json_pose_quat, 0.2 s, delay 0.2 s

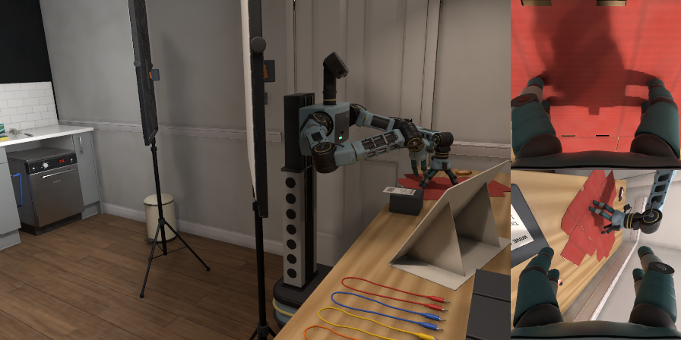R 512 -146 1020, 15 81 -57, 10 56 82, 112, tips 19 -66 131, 19 66 131, -19 66 131, -19 -66 131. L 536 157 830, 0 0 -100, 86 51 0, 112, tips 19 78 126, 19 -77 125, -19 -78 125, -19 78 126. Base. Camera 742 -1769 1392, -52 82 -25, 85 53 -4
{"right": {"position": [0.512, -0.146, 1.020], "rotation": [0.041, 0.079, 0.882, 0.463], "gripper": 0.112, "thumb": [0.019, -0.066, 0.131], "index": [0.019, 0.066, 0.131], "middle": [-0.019, 0.066, 0.131], "ring": [-0.019, -0.066, 0.131]}, "left": {"position": [0.536, 0.157, 0.830], "rotation": [0.002, 0.497, 0.867, 0.001], "gripper": 0.112, "thumb": [0.019, 0.078, 0.126], "index": [0.019, -0.077, 0.125], "middle": [-0.019, -0.078, 0.125], "ring": [-0.019, 0.078, 0.126]}, "base": [0.000, 0.000, 0.000]}

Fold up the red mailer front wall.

{"right": {"position": [0.512, -0.146, 1.019]}, "left": {"position": [0.536, 0.158, 0.830], "rotation": [0.001, 0.497, 0.868, 0.001], "thumb": [0.019, 0.075, 0.127], "index": [0.019, -0.077, 0.126], "middle": [-0.019, -0.075, 0.127], "ring": [-0.019, 0.075, 0.127]}}
